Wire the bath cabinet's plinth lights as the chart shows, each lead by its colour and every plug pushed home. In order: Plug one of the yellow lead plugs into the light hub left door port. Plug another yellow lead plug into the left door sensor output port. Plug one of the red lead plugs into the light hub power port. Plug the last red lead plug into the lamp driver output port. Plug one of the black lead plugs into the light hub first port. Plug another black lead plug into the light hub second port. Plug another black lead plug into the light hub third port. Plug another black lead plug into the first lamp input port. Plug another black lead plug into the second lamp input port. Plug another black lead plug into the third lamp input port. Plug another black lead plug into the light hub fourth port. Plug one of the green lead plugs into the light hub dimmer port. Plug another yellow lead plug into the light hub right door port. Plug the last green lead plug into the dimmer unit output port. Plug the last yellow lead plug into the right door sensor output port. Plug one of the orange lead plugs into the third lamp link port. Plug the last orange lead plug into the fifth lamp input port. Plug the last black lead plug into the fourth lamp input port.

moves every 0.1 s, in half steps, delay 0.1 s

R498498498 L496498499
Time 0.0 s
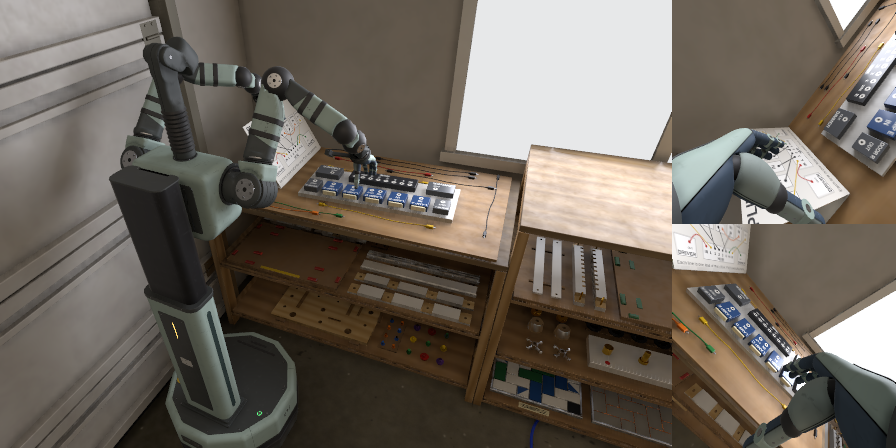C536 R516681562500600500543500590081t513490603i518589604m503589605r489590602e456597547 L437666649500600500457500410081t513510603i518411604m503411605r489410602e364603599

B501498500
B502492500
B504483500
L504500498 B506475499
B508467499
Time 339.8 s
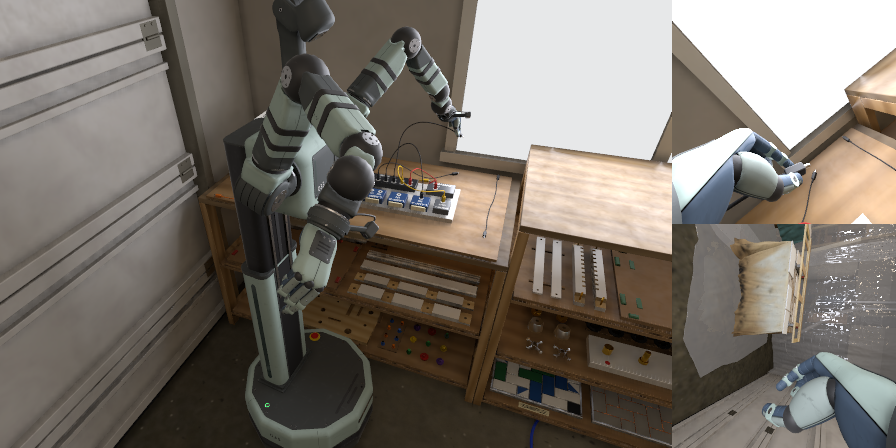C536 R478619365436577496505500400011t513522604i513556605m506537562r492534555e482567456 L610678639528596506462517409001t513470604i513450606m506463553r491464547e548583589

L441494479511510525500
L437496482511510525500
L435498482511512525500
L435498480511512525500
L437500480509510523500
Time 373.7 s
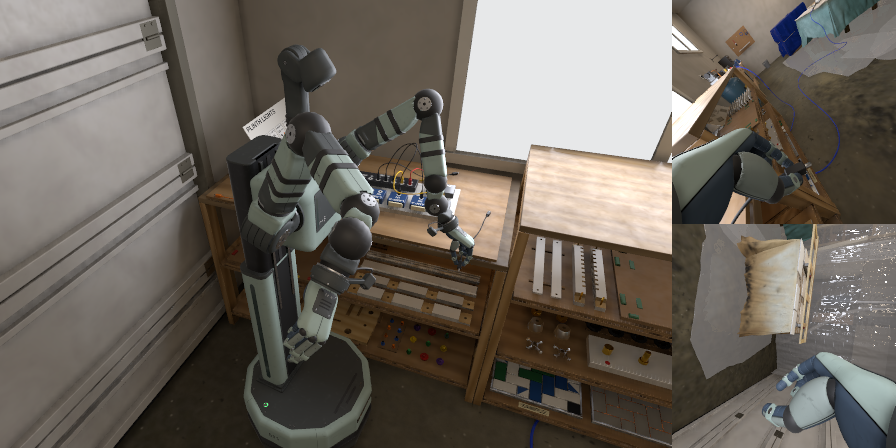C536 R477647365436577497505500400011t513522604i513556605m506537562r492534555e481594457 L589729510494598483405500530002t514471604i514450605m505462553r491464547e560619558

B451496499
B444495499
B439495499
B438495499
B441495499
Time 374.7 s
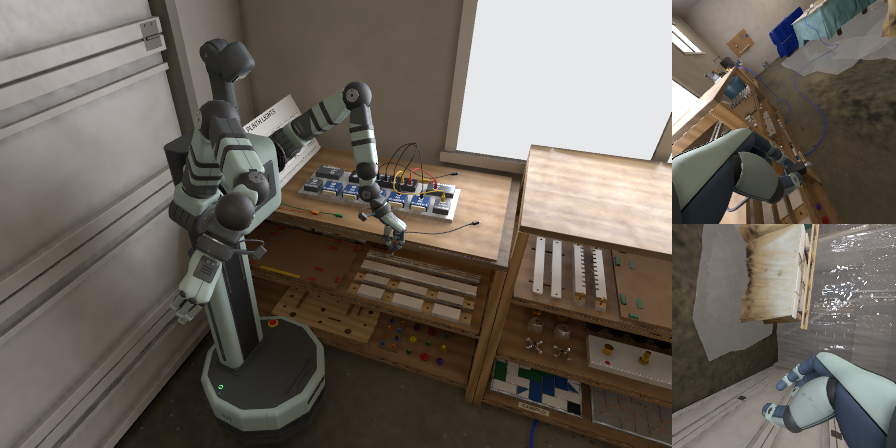C536 R426646386437577497505500400011t513522604i513556605m506537562r492534555e432594477 L539727530495598482405500530001t514470604i514450605m505462553r491464547e511619578

hold
hold
hold
L493494505500500500500
hold
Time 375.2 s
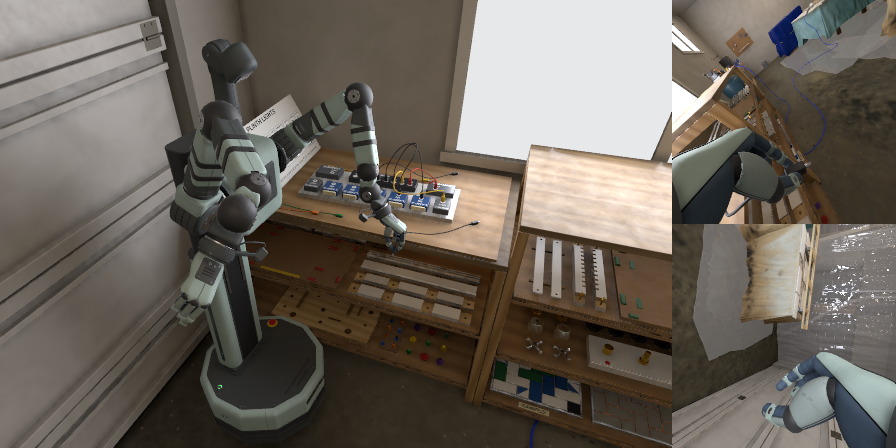C536 R427647385436577497505500400011t513522604i513556605m506537562r492534555e432594477 L540728529494598483405500530001t514470604i514450605m505462553r491464547e511619578

hold
hold
hold
hold
R496496502 L496494502
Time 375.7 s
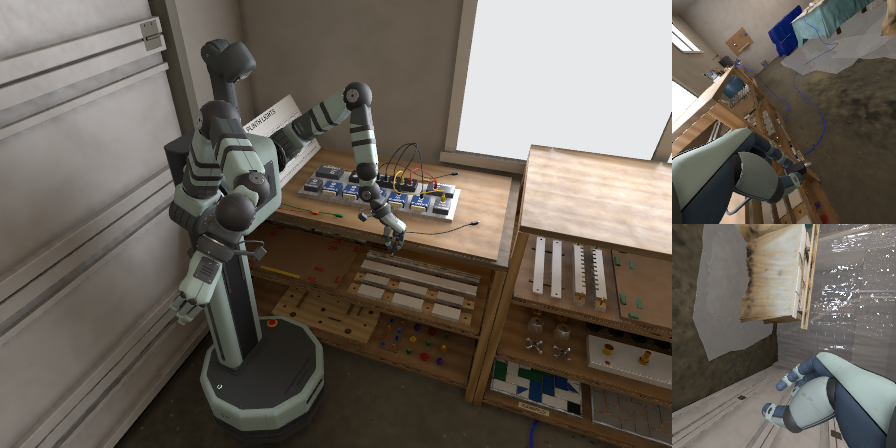C536 R427647385436577497505500400011t513522604i513556605m506537562r492534555e432594477 L540728529494598483405499530001t514470604i514450605m505462553r491464547e511619578

R496484502e504488498 L496484502e502488500
R496470502e504472498 L498472502e502474498
R498458502e504462498 L500458500e502462498
R498450502e504460499 L498448500e496454501
R498446500e504458499 L498446500e496452501
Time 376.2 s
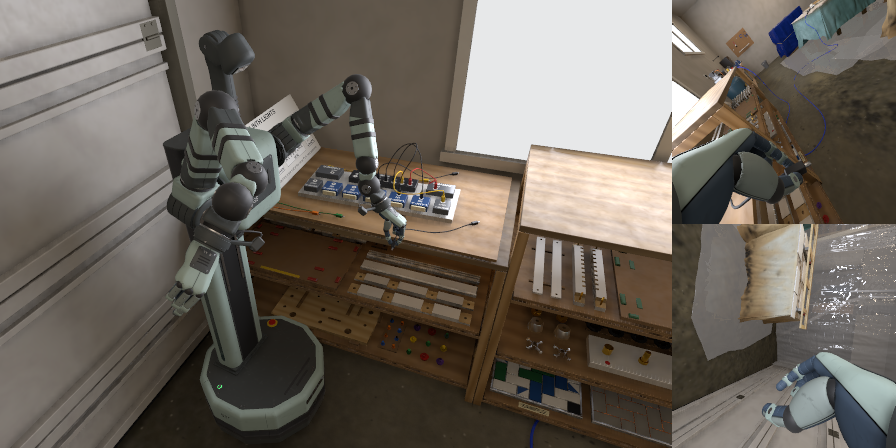C536 R427640386436577497505500400011t513522604i513556605m506537562r492534555e431589477 L540721529494598483405500530001t514470604i514450605m505462553r491464547e511613578

R496450501e504458498 L498452502e500456500
R498454502e504458498 L498454502e500458500
R498458502e504460498 L498458500e502460498
R498462500e504462498 L498460500e502462498
R498460500e504462498 L498460500e502462498
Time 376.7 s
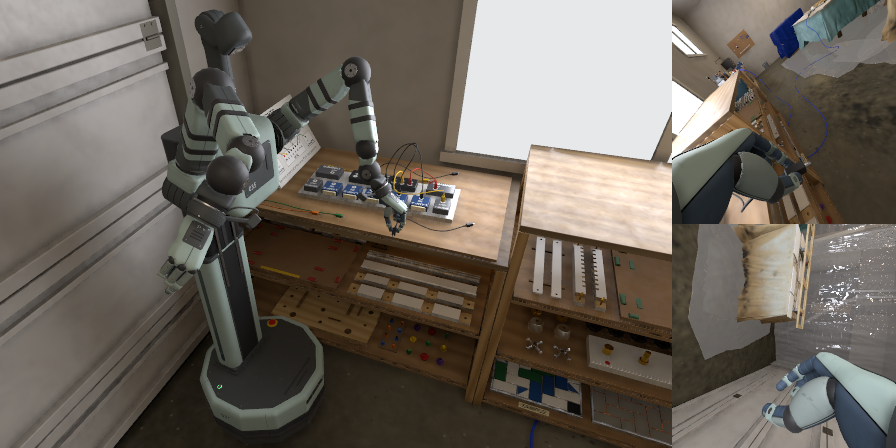C536 R427627386436577497505500400011t513522604i513556605m506537562r492534555e431577478 L540708529494598483405500530001t514470604i514450605m505462553r491464547e510601579

R498460502e504462498 L498458502e502462498
R496466502e503460496 L498464502e505466495
R496478502e503468496 L498478502e507478495
hold
hold
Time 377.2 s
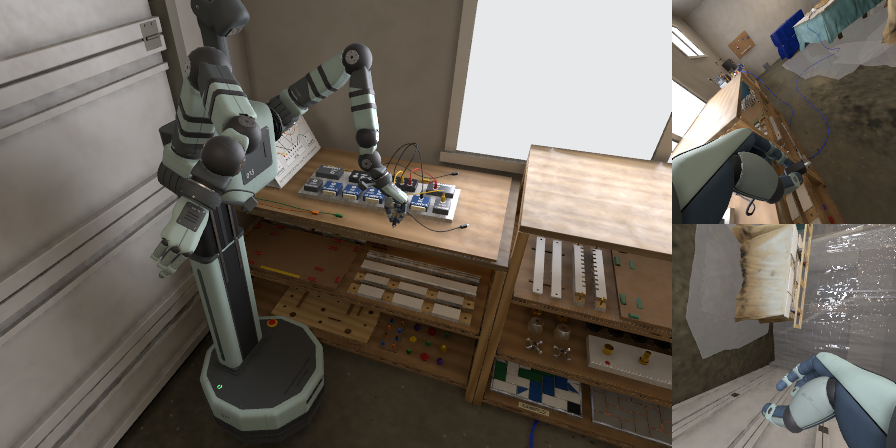C536 R426619386436577497505500400011t513522604i513556605m506537562r492534555e431567477 L540700529494598483405500530001t514470604i514450605m505462553r491464547e511591578

hold
L498496500
hold
hold
hold
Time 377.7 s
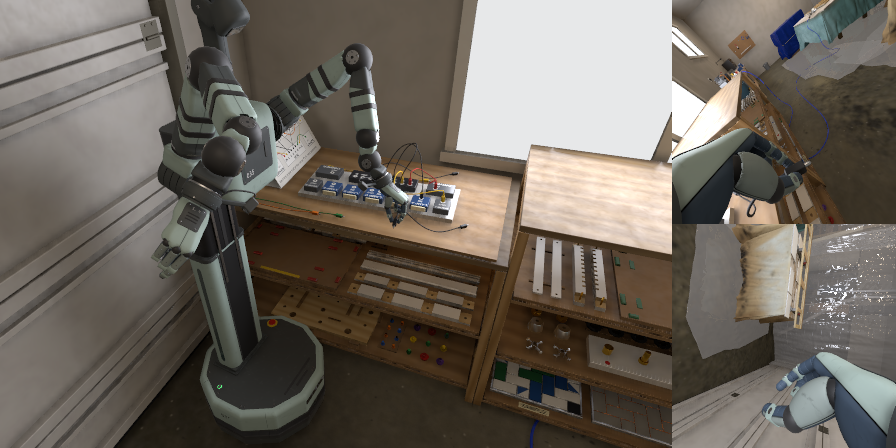C536 R427619386436577497505500400011t513522604i513556605m506537562r492534555e432567477 L540700529494598483405500530001t514470604i514450605m505462553r491464547e511591578

hold
hold
L493506509
L486514520498500500500
L480520533496500501500
L477526543496500501500
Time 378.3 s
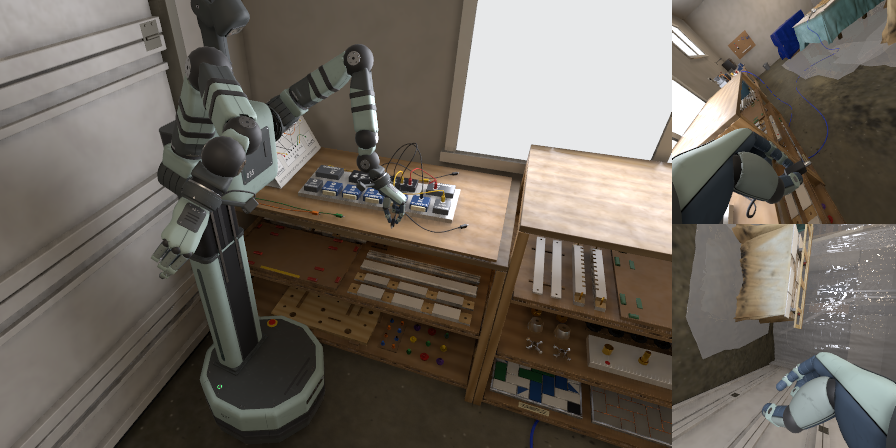C536 R427619385436577497505500400011t513522604i513556605m506537562r492534555e432567477 L538702532494598482405500530001t514470604i514450605m505462553r491464547e512592579

L474528548494500501500
L470528550494500501500
L468532552494500503500
L470532552494500503500
L472528552494500501500
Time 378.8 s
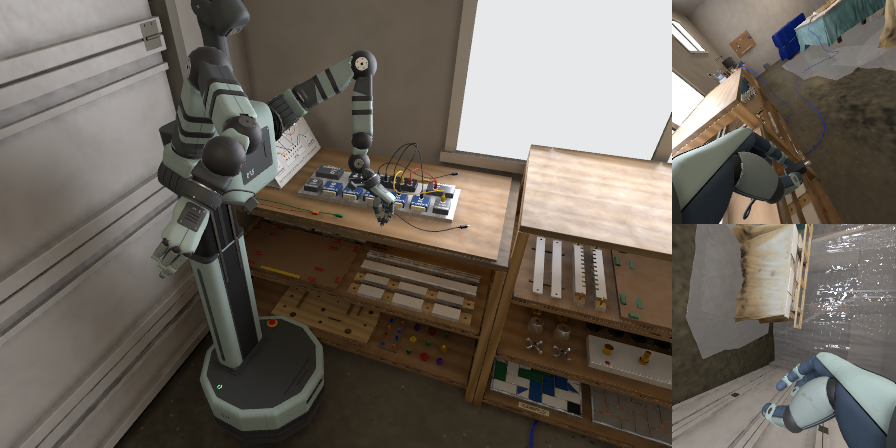C536 R427619386436577497505500400011t513522604i513556605m506537562r492534555e432567477 L531711545492597477405500530001t514470604i514450605m505462553r491464547e516600594

L470524552494500501500
L471520554494500501500t500496499i500506498
L471518554
L473514556496500501500
L473510556494500501500
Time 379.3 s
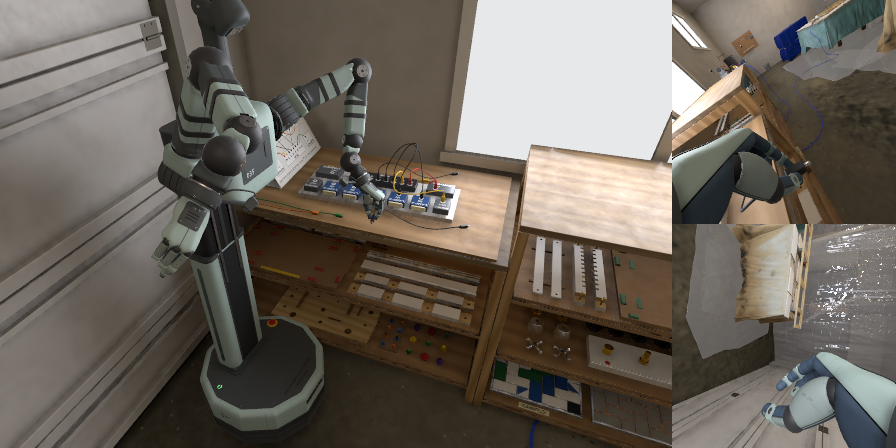C536 R427619386436577497505500400011t513522604i513556605m506537562r492534555e432567477 L524717559492596473405500530002t514470604i513450605m505462553r491464547e513611615

L469508556
L467508555496502501500
L467508557
L467506561498500500500
L466504563
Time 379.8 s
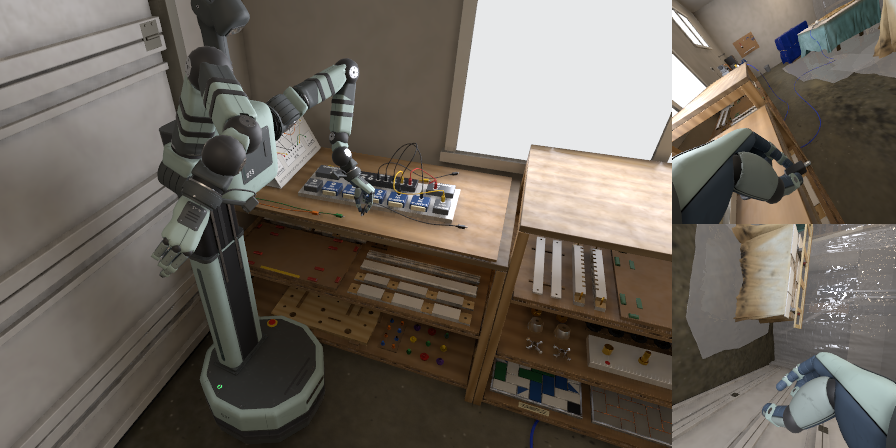C536 R427619386436577497505500400011t513522604i513556605m506537562r492534555e432567477 L517719574491595469405501531002t514471604i513450605m505462553r491464547e504616631

L464504563
L466504563498500500500
L469504560
L473504558
L477504557498500502500
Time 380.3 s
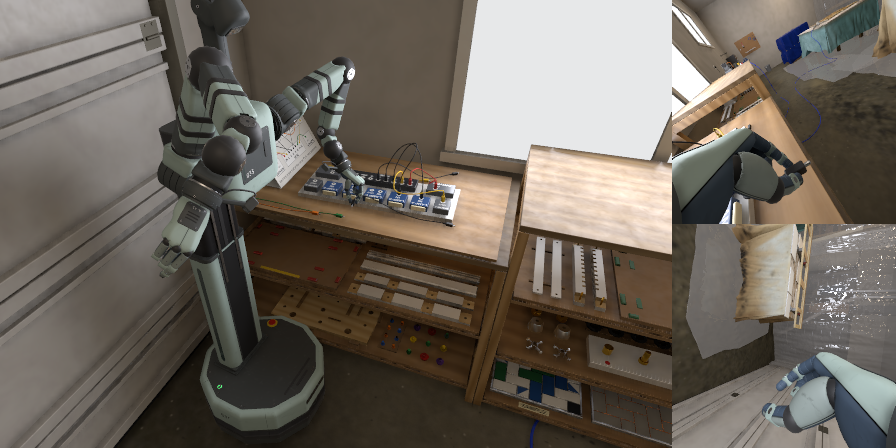C536 R427619386436577497505500400011t513522604i513556605m506537562r492534555e432567477 L509720591490594468405501531002t514471604i513450605m505462553r491464547e501615634

L483502559
L489500558502500500500
L493498557510498497500
L497498555519498494500
L501496554527498491500
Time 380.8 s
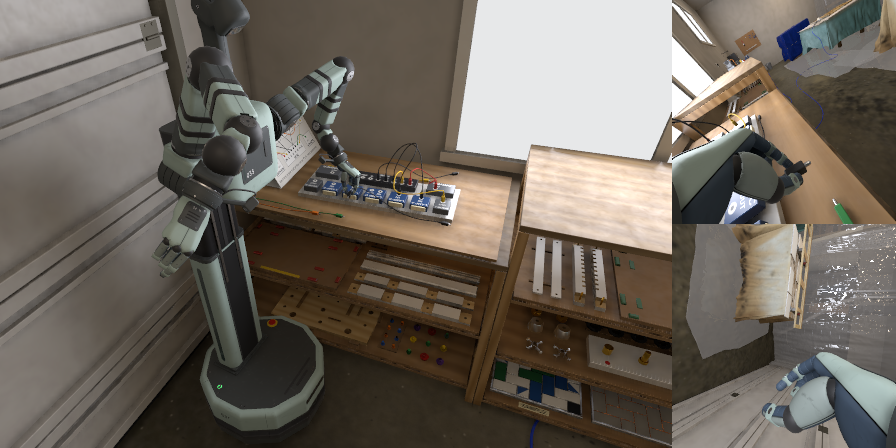C536 R427619386436577497505500400011t513522604i513556605m506537562r492534555e432567477 L506721607491595472405500530002t514471604i513450605m505462553r491464547e500615635

L507494556529498490500
L511494553529496490500
L512496547529496490500
L511496537529498492500
L510494529529498492500e498490498
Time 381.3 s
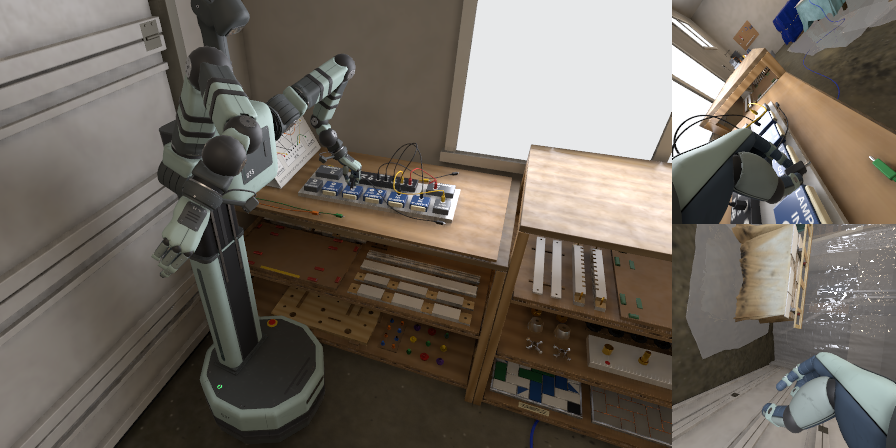C536 R427619386436577497505500400011t513522604i513556605m506537562r492534555e432567477 L510720622500600497404501528002t514471604i513450605m505462553r491464547e501613633

L513492521529498490500
R496500499 L518492514529498490500
L523494507529498490500
L526494501529496490500
L528494498529496490500
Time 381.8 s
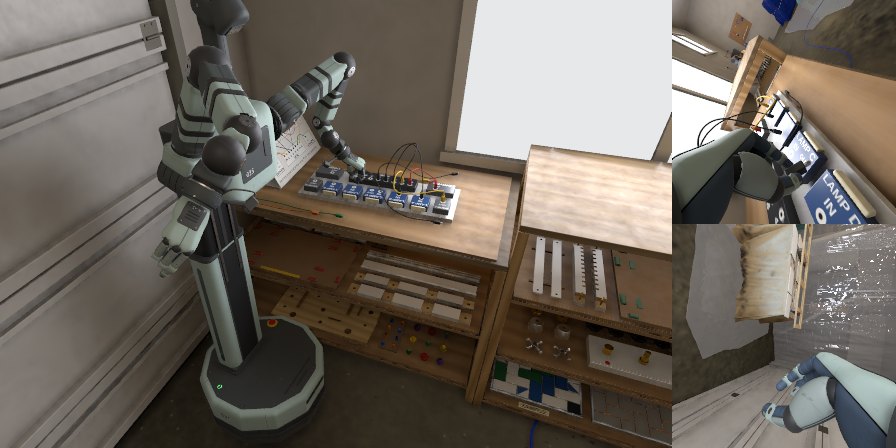C536 R427619386436577497505500400011t513522604i513556605m506537562r492534555e432566477 L515719627508597524404502527002t514471604i513450605m505462553r491464547e501611632

L532494498529498490500
L534496498529498490500
L536498497529498492500
L540500499529498492500
L542500501529498490500
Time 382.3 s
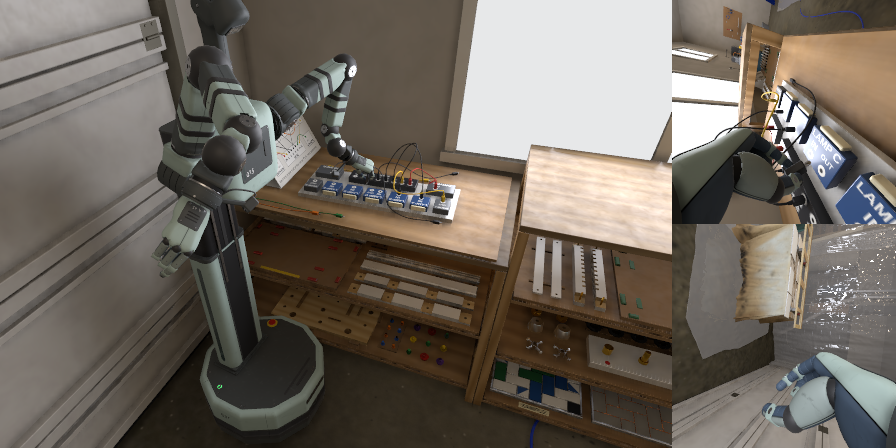C536 R427619386436577497505500400011t513522604i513556605m506537562r492534555e432566477 L525718627515586549403503525002t514471604i513450605m505462553r491464547e502612632

L541506505525498491500
L539512509521498493500
L532514512515498494500
L522514511512498496500
L509510505
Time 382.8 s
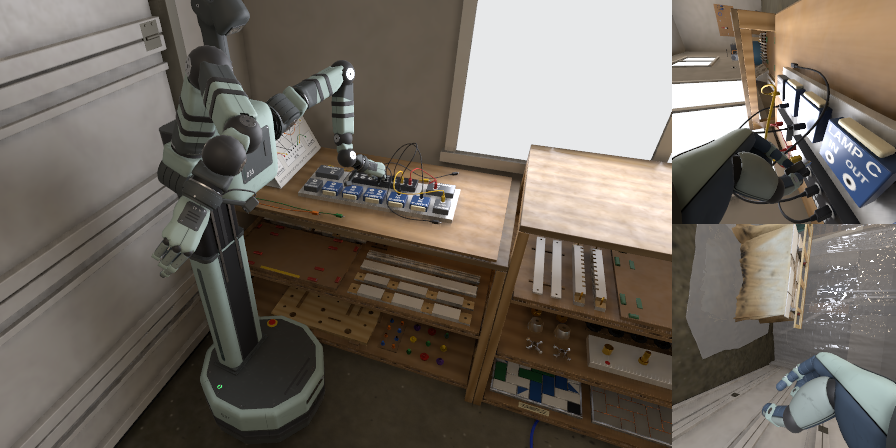C536 R427619386436577497505500400011t513522604i513556605m506537562r492534555e432566477 L536721630520573565403505524002t514471604i513450605m505462553r491464547e500619636

L502502500
hold
hold
hold
hold
L496498499
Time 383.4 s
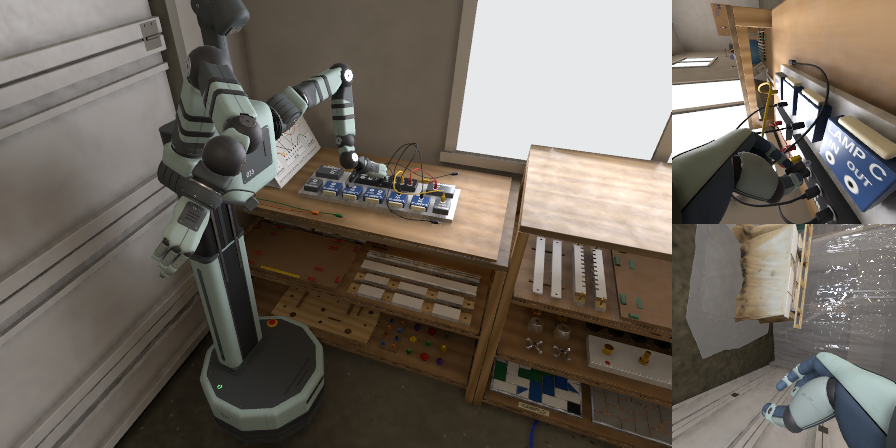C536 R427619386436577497505500400011t513522604i513556605m506537562r492534555e432566477 L538721630520572566403505524002t514471604i513450605m505462553r491464547e499621638

hold
L496498499t500494498
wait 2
L496500499504502498500
L498500498508502499500
L498500496512500498500
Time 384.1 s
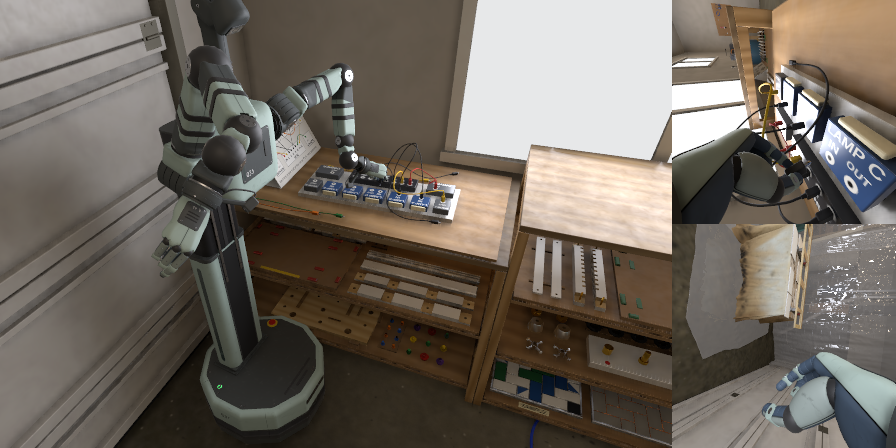C536 R427619386436577497505500400011t513522604i513556605m506537562r492534555e432566477 L537721630520572567403505524001t514470604i513450605m505462553r491464547e500622636

L499500496514500498500
L498504496516500500500
L498506496516500498500
L496510499516500498500
L498512496516500500500
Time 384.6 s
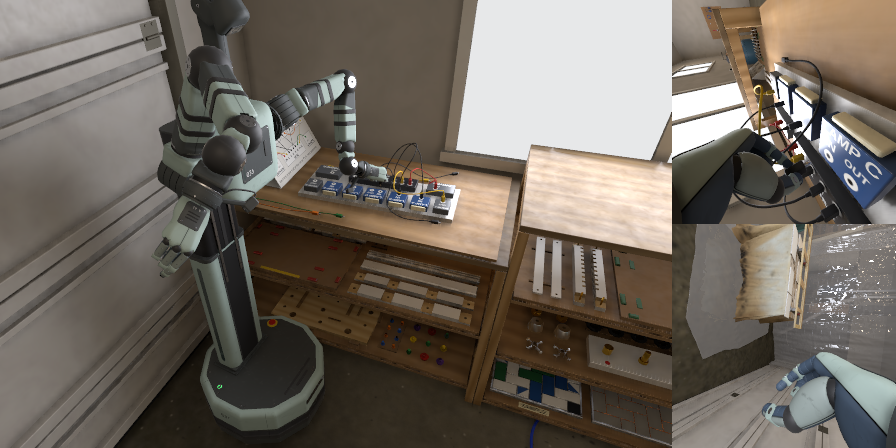C536 R427619386436577497505500400011t513522604i513556605m506537562r492534555e432566477 L537722629521562575403503525001t514470604i513450605m505462553r491464547e503627635

L498512496516500500500
L498514498516500498500
L498514498512500498500
L498512498508500499500
L498506498
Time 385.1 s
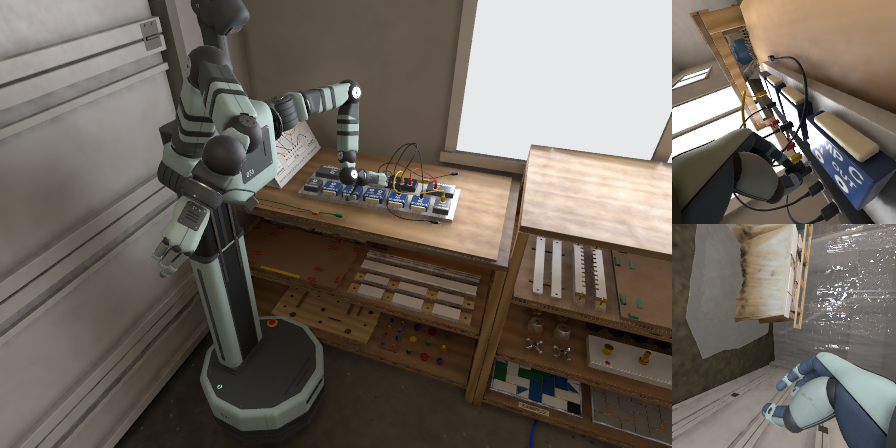C536 R427619386436577497505500400011t513522604i513556605m506537562r492534555e432566477 L538726629521551583403500525001t514470604i513450605m505462553r491464547e506635632

hold
hold
L496498501
hold
L498500500500500502500
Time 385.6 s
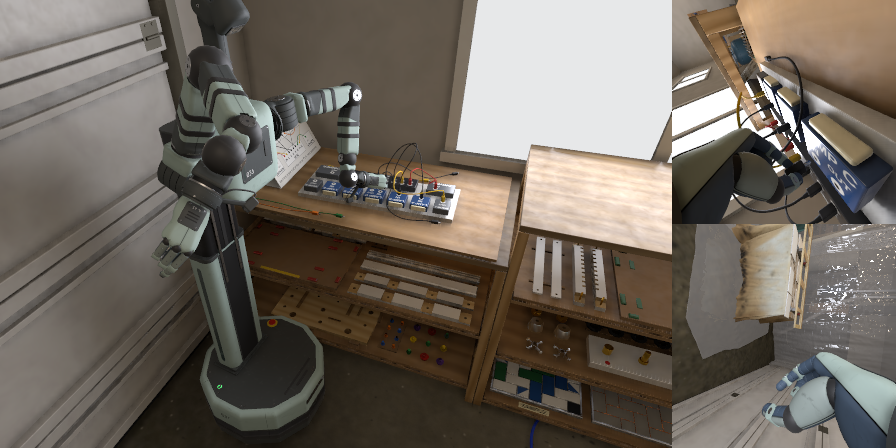C536 R427619386436577497505500400011t513522604i513556605m506537562r492534555e432566477 L537727629522550584403500525001t514470604i513450605m505462553r491464547e507636631

hold
L498502500500500502500
L498502500498500502500
L498502500498500502500
L498502500498500502500
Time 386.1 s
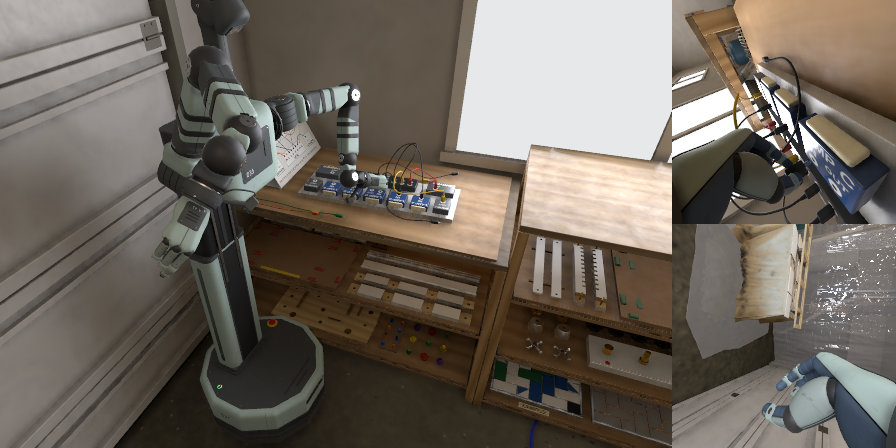C536 R427619386436577497505500400011t513522604i513556605m506537562r492534555e432566477 L538728629520550584403498525001t514470604i513450605m505462553r491464547e505637633

L496506501
L496508501t499495499
L498508500
L498508500
Lt500494498i501507498
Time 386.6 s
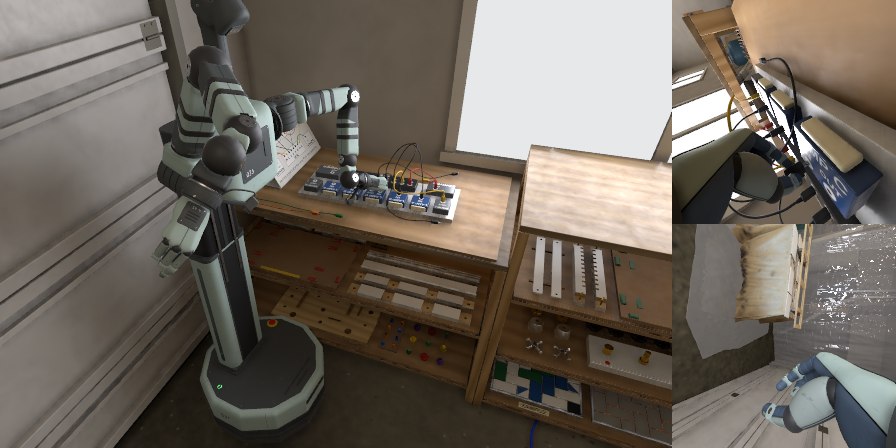C536 R427619386436577497505500400011t513522604i513556605m506537562r492534555e432566477 L538730629520551584403497525002t512470604i513450605m505462553r491464547e505638633

Lt502492497i501508497
Lt502494498i501506498
Lt502493498i501508498m500500499
Lt503489496i502512496
Lt504480491i504520491m500500501
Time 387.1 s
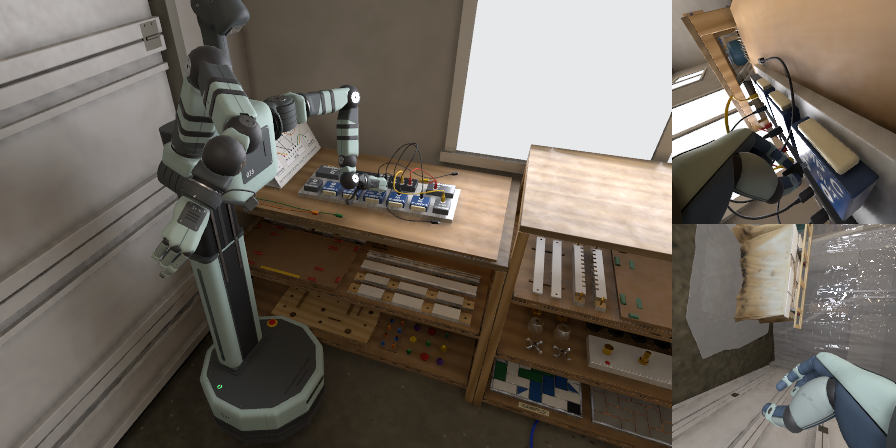C536 R427619386436577497505500400011t513522604i513556605m506537562r492534555e432566477 L538731629520551584403497525001t512470604i513450605m505462553r491464547e505639633

Lt505471484i506528484m500500501
Lt505470483i506530482
Lm500500499
Li507530482r500500499
L496502499
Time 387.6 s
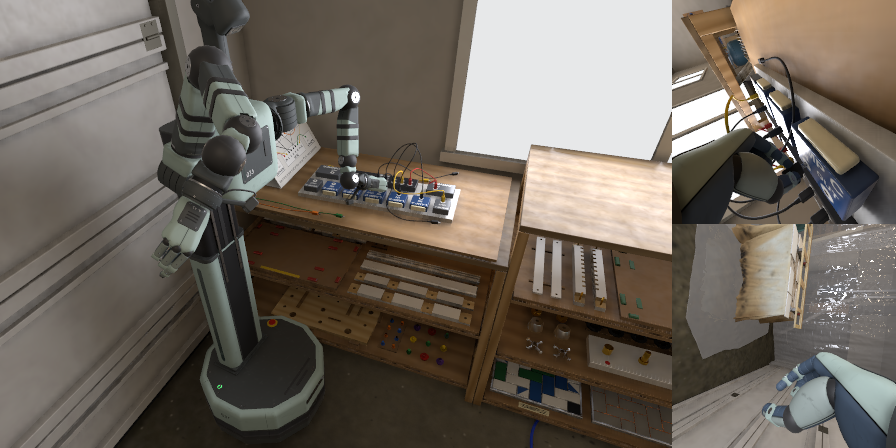C536 R427619386436577497505500400011t513522604i513556605m506537562r492534555e432566477 L538731629520551584403497525000t513468603i514451605m506462553r491464547e505639633

Lt506471484
L496504501
hold
L496504501
L494506501
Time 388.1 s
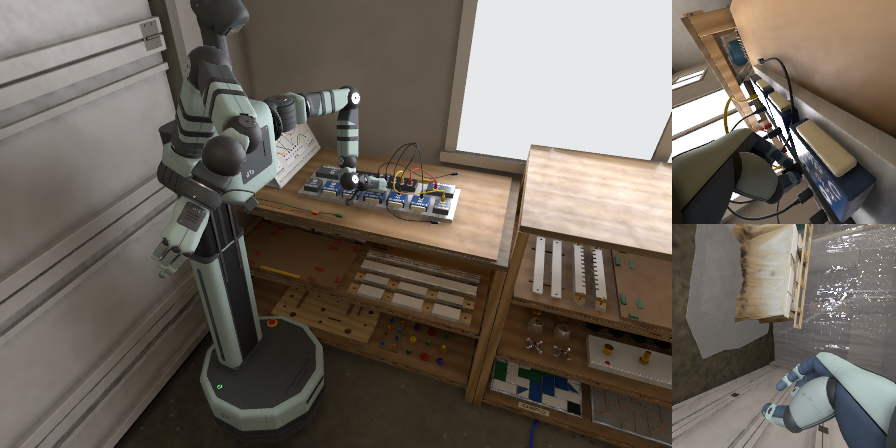C536 R427619386436577497505500400011t513522604i513556605m506537562r492534555e432566477 L538731629520551584403498525000t512468603i513451604m506463553r491464547e505640632

L494506503
hold
hold
hold
L495506505
L495508505
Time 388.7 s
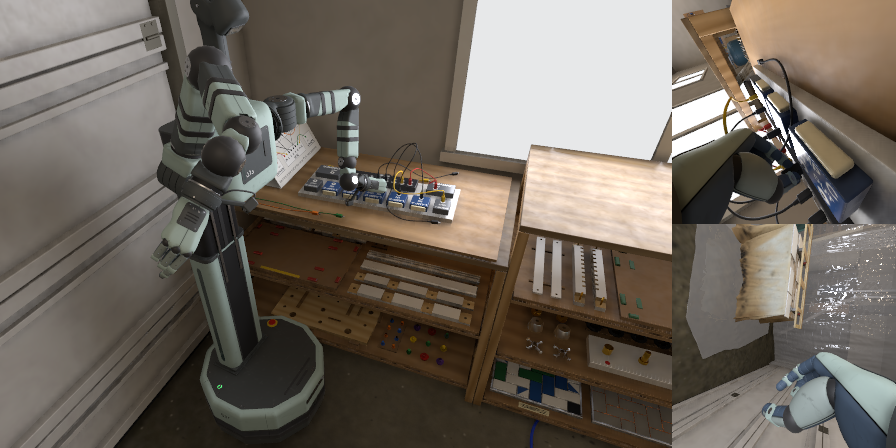C536 R427619386436577497505500400011t513522604i513556605m506537562r492534555e432566477 L537732629520551584403498525000t512468603i513451604m506463553r491464547e506640632

hold
L496508502
L494508503
L493508505
hold
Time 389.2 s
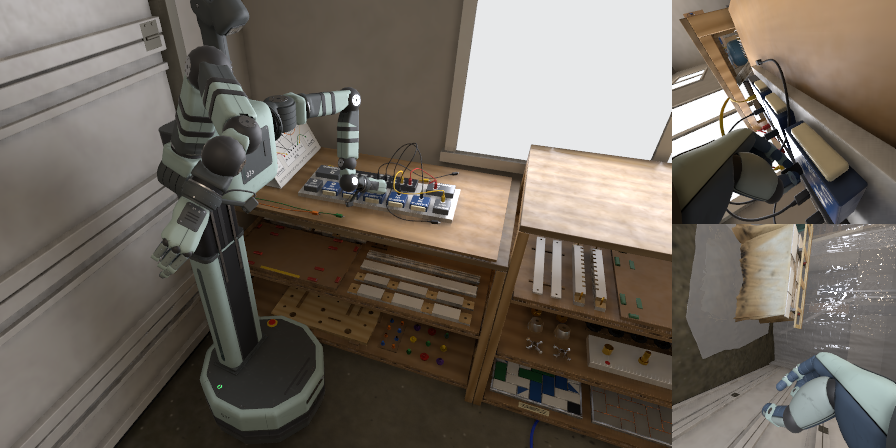C536 R427619386436577497505500400011t513522604i513556605m506537562r492534555e432566477 L537733629520551584403498525000t512468603i513451605m506463553r491464547e506641631

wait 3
L493508505
Lt508471484
L493510505
hold
Lt505471484
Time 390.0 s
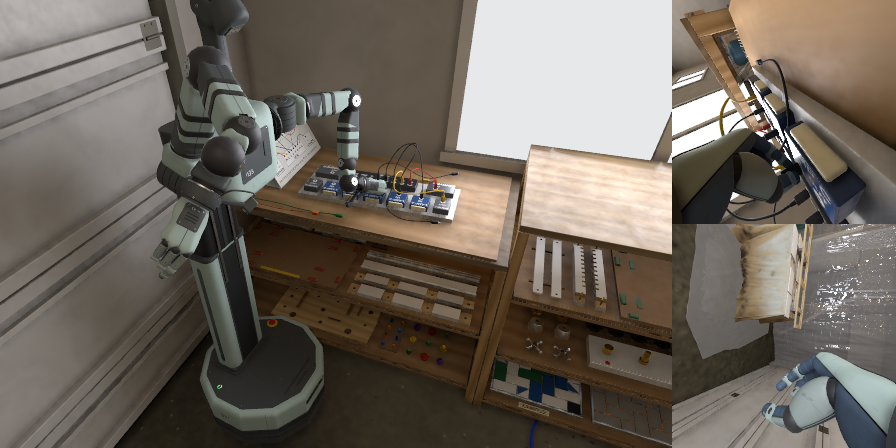C536 R426619385436577497505500400011t513522604i513556605m506537562r492534555e432566477 L537733629520551584403498525000t512467603i513450605m506463553r491464547e506641631

hold
L493508505
hold
L493504505
L494502503
L496500501
L496498499
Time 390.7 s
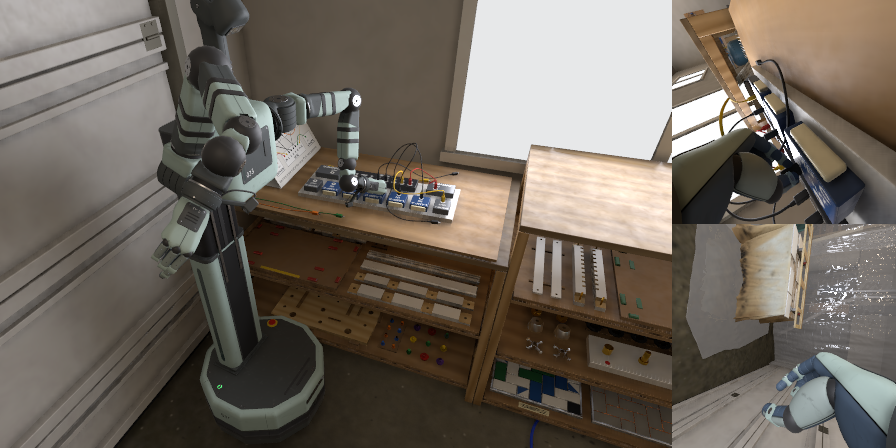C536 R427619386436577497505500400011t513522604i513556605m506537562r492534555e432566477 L537733629520551584403498525000t511467603i513450605m506463553r491464547e506641631

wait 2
L496500499
hold
Lt504478489i505525488
Lt501492497i501509497
Lt500501500i500499500
hold
Lt500501500
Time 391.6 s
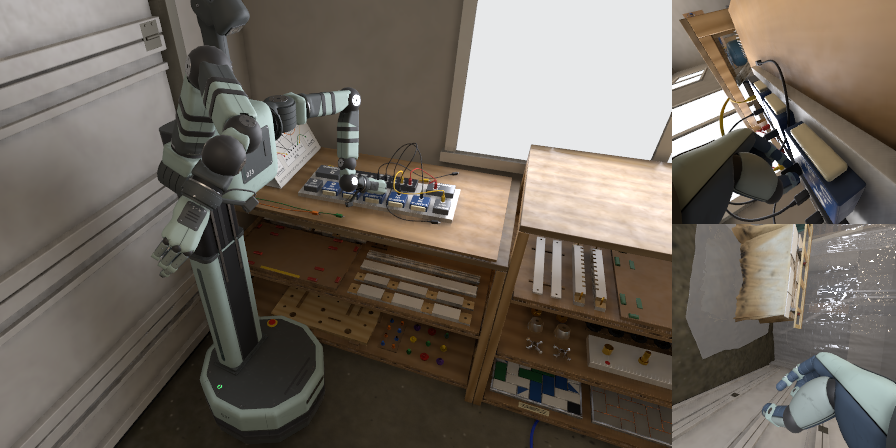C536 R427619386436577497505500400011t513522604i513556605m506537562r492534555e432566477 L537733628520551584403498525000t511468603i513449605m506463553r491464547e506641631

Li500500499
Lt501502500i500498500
Lt501507500i500496500m500501502r500501502
Lt501508501i500495500m500500504r500502505
Lt501506501i500497500m500500505r500502506
Li500499500m500500505r500502505
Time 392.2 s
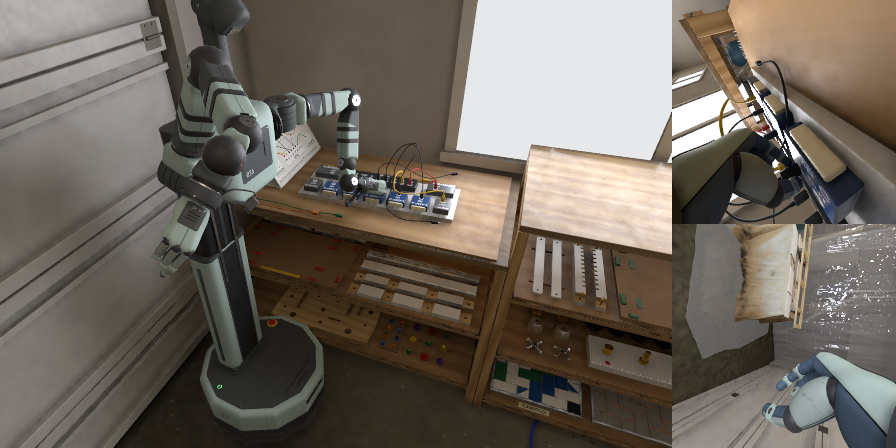C536 R427619386436577497505500400011t513522604i513556605m506537562r492534555e432566477 L537733628520551584403497525008t512475603i513444605m506463554r492465549e506641632

Li500501500m500500505r500501504
L498496500m500500504r500500503
L497490494m500501503
L496482488m500500502
L494468481
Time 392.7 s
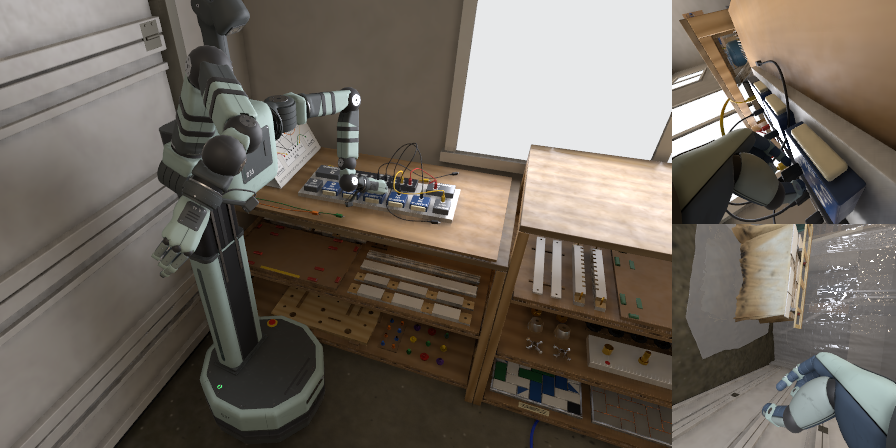C536 R427619386436577497505500400011t513522604i513556605m506537562r492534555e432566477 L537732628520551584403497525012t512478604i513443605m506463561r492466555e506641632

L491458475
L491456473
L491460475
L492466481
L494474487
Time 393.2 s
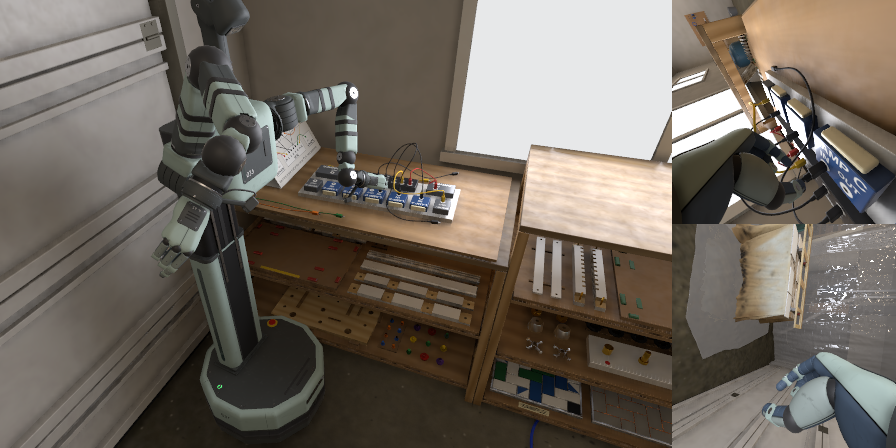C536 R427619386436577497505500400011t513522604i513556605m506537562r492534555e432566477 L536723622520551584403497525012t512478604i513443605m506463562r492466555e503636635

L495484493
hold
hold
hold
hold
L497488490496496499500
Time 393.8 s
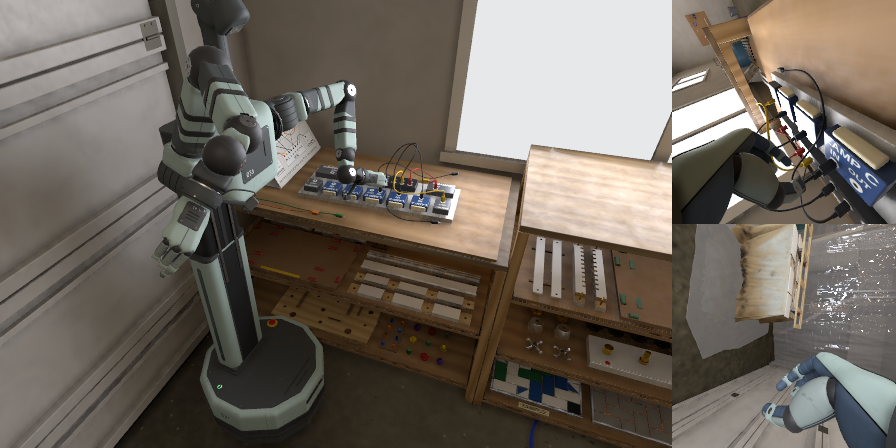C536 R427619386436577497505500400011t513522604i513556605m506537562r492534555e432566477 L535719620520551584403497525012t512478604i513443605m506463562r492466555e502635636

L495476480491494493500
L494462470485490490500
L497456462480486486500
L501460464478484485500
L504472469476482483500
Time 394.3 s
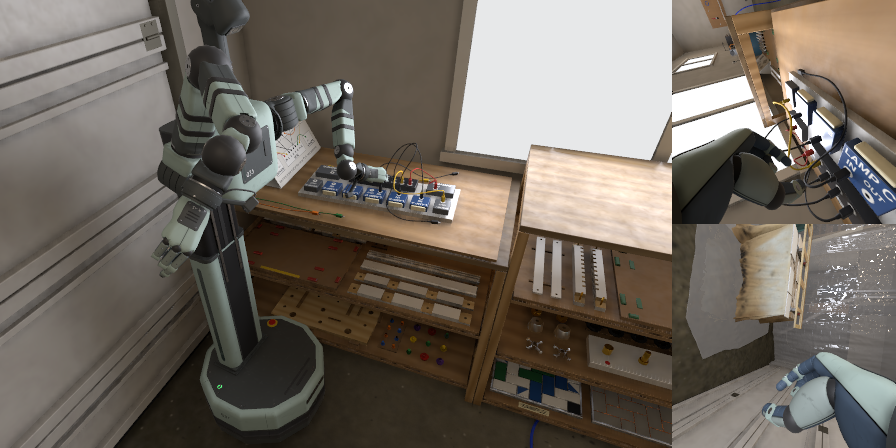C536 R427619386436577497505500400011t513522604i513556605m506537562r492534555e432566477 L535711612517561577401509514012t512478604i513443605m506463562r492466555e499636639

L511484474476482483500
L513490478476482483500
L514494480476482483500
L514498480476484483500
L516498482476484483500
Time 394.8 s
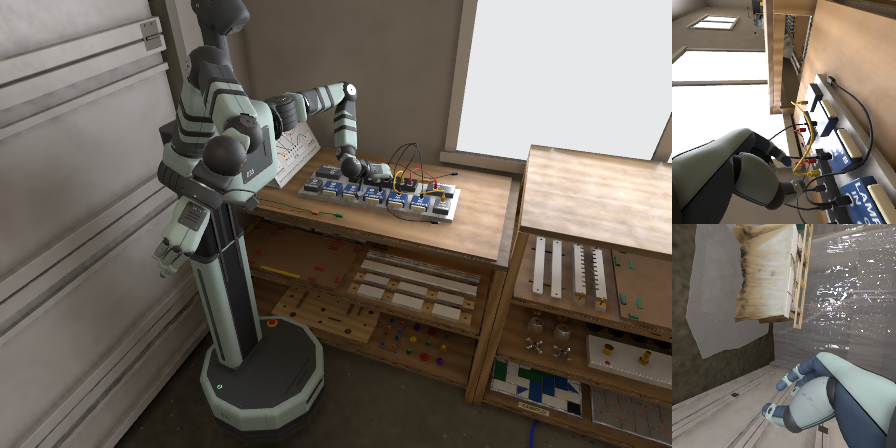C536 R427619386436577497505500400011t513522604i513556605m506537562r492534555e432566477 L538709606515574565403524496012t512478604i513443605m506463562r492466555e502637636

L516498484476482483500
L516500484476482483500
L518500484476482483500
L518498486476482483500
L518498486476484483500
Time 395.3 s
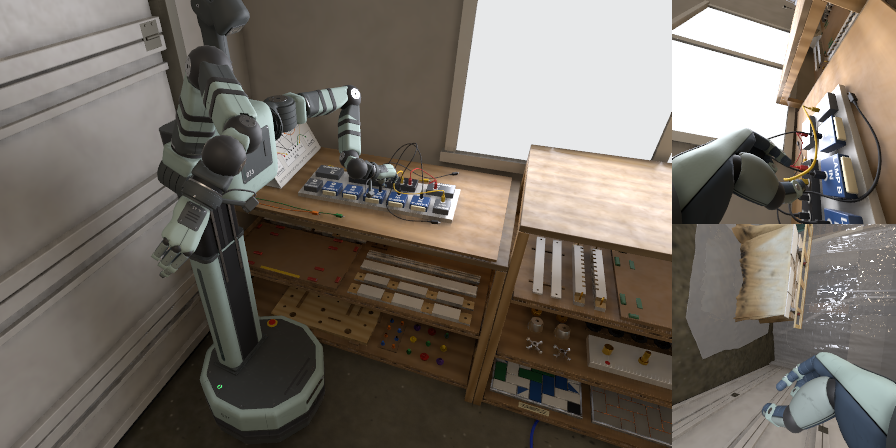C536 R427619386436577497505500400011t513522604i513556605m506537562r492534555e432566477 L544710601518585549410534473012t512478604i513443605m506463562r492466555e506639632

L518498486476484483500
L520498485476482483500
L519498488476482483500
L519498488476482483500
L519500488476484483500
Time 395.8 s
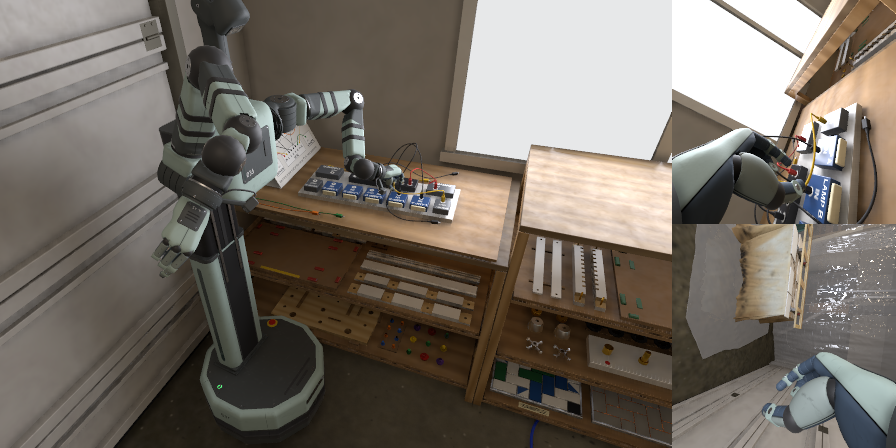C536 R427619386436577497505500400011t513522604i513556605m506537562r492534555e432566477 L550710596526592531424539448012t512478604i513443605m506463562r492466555e509642628

L519502490476484483500
L521502489476482483500
L521504487475482481500e505524489
L521508489476482483500
L523510491476482483500e497534490
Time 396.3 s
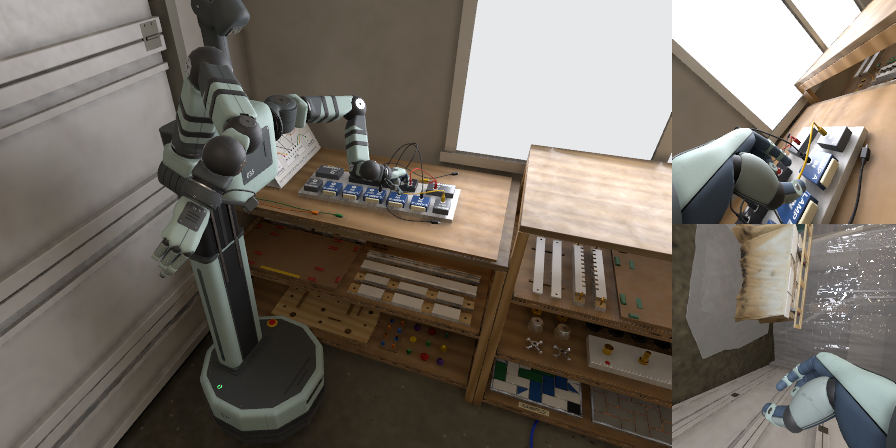C536 R427619386436577497505500400011t513522604i513556605m506537562r492534555e432567477 L556711593535592516438536430012t513478604i513443605m506463562r492466555e510646625

L523514491476482483500
L519520494476482483500e496542486
L521526491476484483500
L521530491476484483500
L523532493476484483500
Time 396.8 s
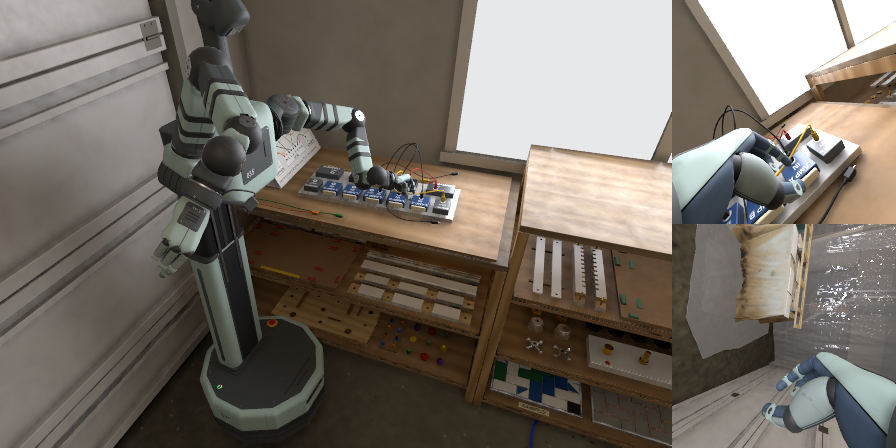C536 R427619386436577497505500400011t513522604i513556605m506537562r492534555e432567477 L563717590548588501455525414012t513478604i513443605m506463562r492466555e509656622

L524532495478484483500
L522530497478484485500
L520530497478486485500e435598478
L519532504480484484500
L520534501480484484500
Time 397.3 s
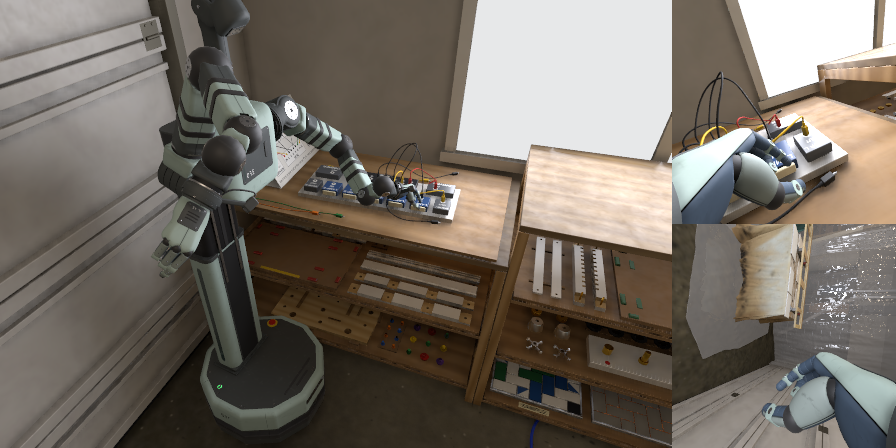C536 R427619386436577497505500400011t513522604i513556605m506537562r492534555e432567477 L570726588560580491471511405012t513478604i513443605m506463562r492466555e498679617

L518532500482486486500e461544477
L514526496484490488500
L509516495489494491500
hold
hold
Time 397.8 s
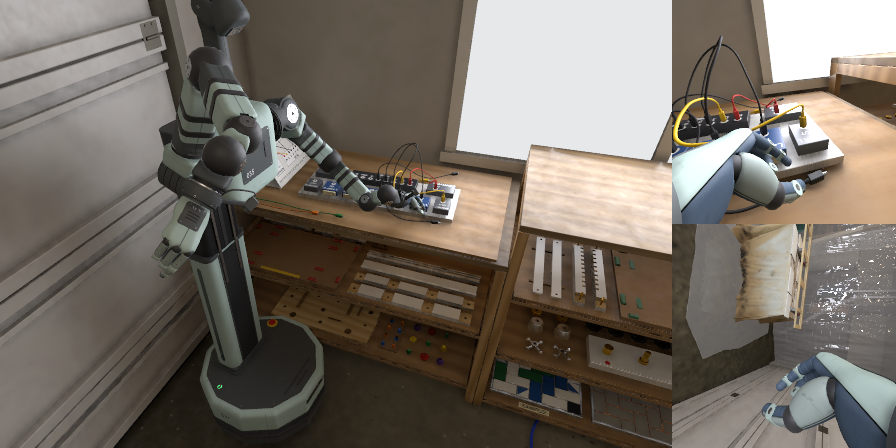C536 R427619386436577497505500400011t513522604i513556605m506537562r492534555e432567477 L574733588568572487481500402012t513478604i513443605m506463562r492466555e487691612

hold
hold
L500498500
L500496500
hold
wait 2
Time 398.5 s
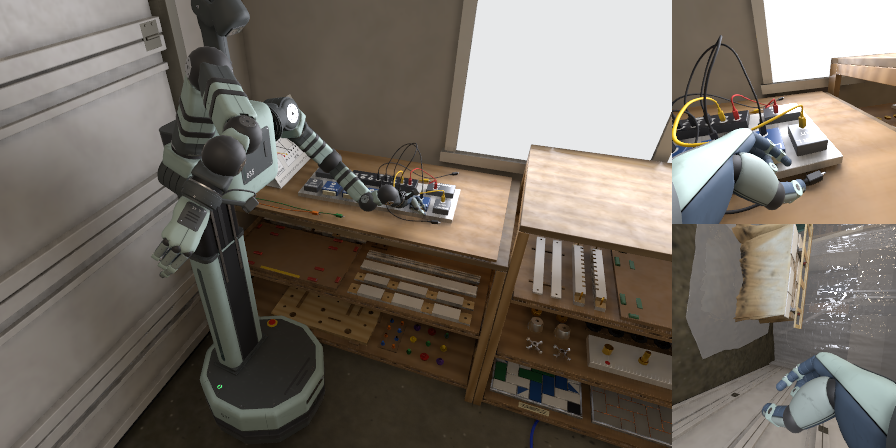C536 R427619386436577497505500400011t513522604i513556605m506537562r492534555e432567477 L575733588568572487481500402012t513478604i513443605m506463562r492466555e488690612

L504498499500494500500e513494492
L510498497500488502500
L514498496498482502500e533488474
L515502494498480502500
L522504495501476504500
